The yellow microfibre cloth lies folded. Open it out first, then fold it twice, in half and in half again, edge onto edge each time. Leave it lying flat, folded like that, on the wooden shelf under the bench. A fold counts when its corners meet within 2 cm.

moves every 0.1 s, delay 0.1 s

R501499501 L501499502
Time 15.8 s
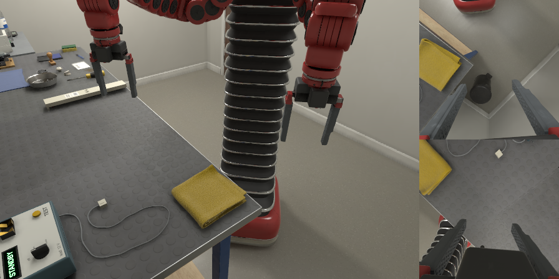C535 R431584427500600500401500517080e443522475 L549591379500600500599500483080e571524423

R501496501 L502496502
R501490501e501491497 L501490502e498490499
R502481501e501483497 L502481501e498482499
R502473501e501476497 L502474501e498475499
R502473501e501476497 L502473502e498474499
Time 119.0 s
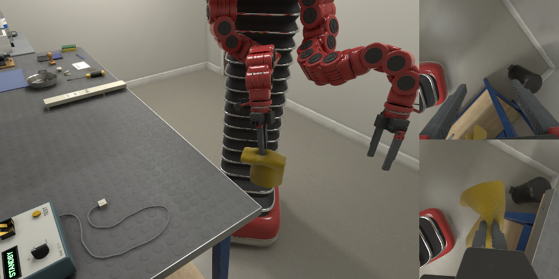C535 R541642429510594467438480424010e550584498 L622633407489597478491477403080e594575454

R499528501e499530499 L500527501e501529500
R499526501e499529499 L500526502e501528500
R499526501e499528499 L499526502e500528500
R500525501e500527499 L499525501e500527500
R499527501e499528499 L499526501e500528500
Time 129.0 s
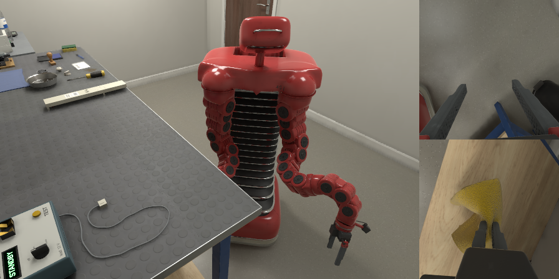C535 R438777444469586459449449431009e505725491 L622758407489597478491477403080e594702454

R488517484
R492511488496500502500
R496505493
hold
hold
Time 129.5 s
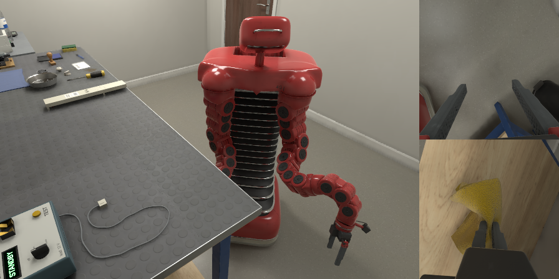C535 R433784439467583456450445434009e500729491 L622758407489597478491477403080e594702454

hold
hold
hold
hold
R500499499
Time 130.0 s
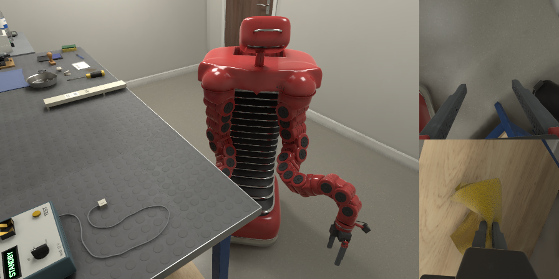C535 R433784439467583455450444434009e500729491 L622758407489597478491477403080e594702454

hold
hold
hold
hold
hold
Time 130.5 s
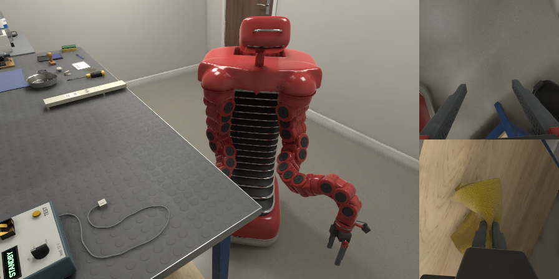C535 R433784438467583455450444434009e500729491 L622758407489597478491477403080e594702454

R498501498499500501500
R495504494498500502500
R491509488
R487513483497501503500
R484517479496501503500
R481518478495501504500
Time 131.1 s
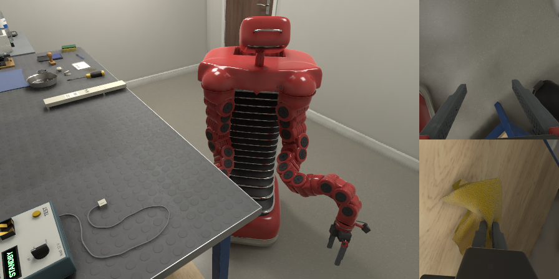C535 R430788434464582454451442435009e498731490 L622758407489597478491477403080e594702454

R481520477495500503500
R481520477495500503500
R481519476495500503500
R482519476495499504500
R483520478496499503500
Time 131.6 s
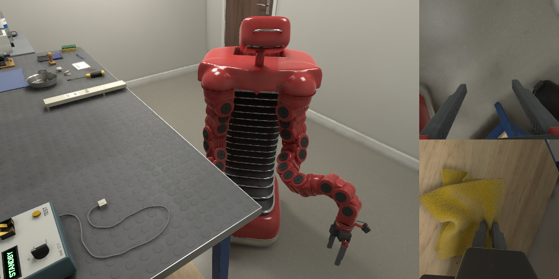C535 R421797423461577450453437439009e488735488 L622758407489597478491477403080e594702454

R483519479496500503500
R485516480
R488514484
R491509489
R494505492
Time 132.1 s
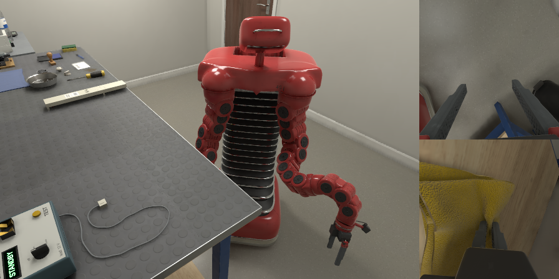C535 R415805415459574448455433441009e475736486 L622758407489597478491477403080e594702454

hold
R498500499
hold
R499499500
R500499500499500501500
R500499500499500501508
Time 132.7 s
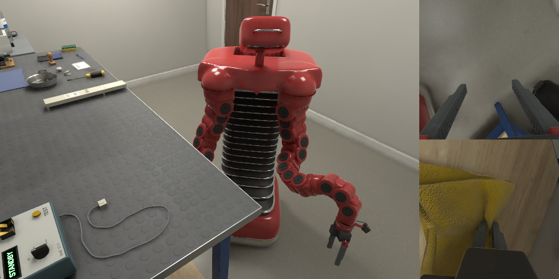C535 R413806414459574447454433441009e470735485 L622758407489597478491477403080e594702454

R500498500
R500498500500500500515
R500497500
R500497501500499500516
R500495501
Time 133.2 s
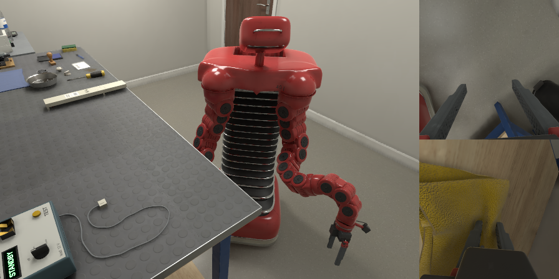C535 R413805413458574447455433441024e471735485 L622758407489597478491477403080e594702454

R502495503500499499507
R504490505500500499500
R507485509
R511478512
R511472515e531495502
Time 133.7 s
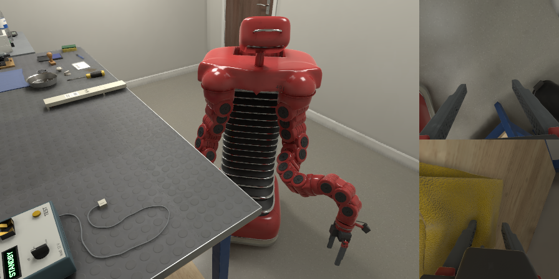C535 R415801415459574446455433441044e477735486 L622758407489597478491477403080e594702454

R516472521502500499500
R520471526504500497500
R526473535508500495500
R530475540510500493500
R528480537510500493500
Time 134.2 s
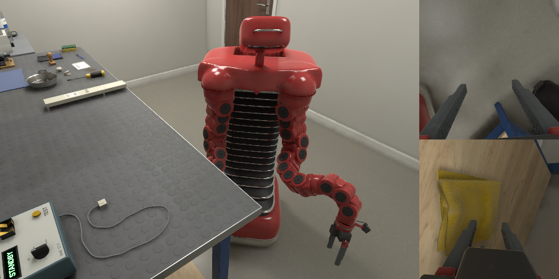C535 R421790424461577449454436439044e489731487 L622758407489597478491477403080e594702454

R521484529508501494500
R512492518
hold
R502499503
hold
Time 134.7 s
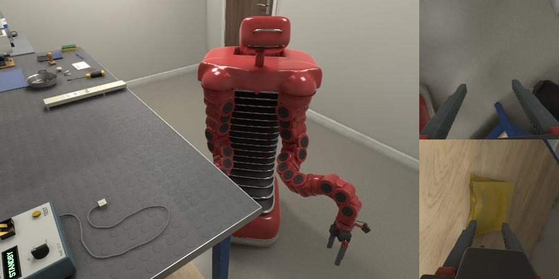C535 R430784435467584457449446433044e496728488 L622758407489597478491477403080e594702454

hold
R499499500500502498500
R498500501498505497500
R496502502497511495500
R496503503495515493500
